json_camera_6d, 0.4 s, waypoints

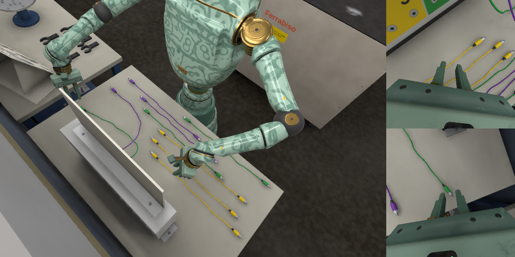R -535 -139 1064, 6 80 59, -76 42 -49, 25. L -68 164 945, -50 41 76, 3 -87 49, 25. Base. Camera 982, 9 -49 -87
{"right": {"position": [-0.535, -0.139, 1.064], "rotation": [0.642, 0.422, -0.640, -0.764, 0.420, -0.490], "gripper": 0.025}, "left": {"position": [-0.068, 0.164, 0.945], "rotation": [-0.865, -0.270, -0.423, 0.035, -0.873, 0.487], "gripper": 0.025}, "base": [0.000, 0.000, 0.000]}

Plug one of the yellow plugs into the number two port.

{"right": {"position": [-0.535, -0.139, 1.064], "rotation": [0.642, 0.421, -0.640, -0.764, 0.420, -0.490], "gripper": 0.025}, "left": {"position": [-0.116, 0.125, 0.961], "rotation": [-0.753, -0.622, -0.213, 0.484, -0.744, 0.460], "gripper": 0.025}, "base": [0.000, 0.000, 0.000]}
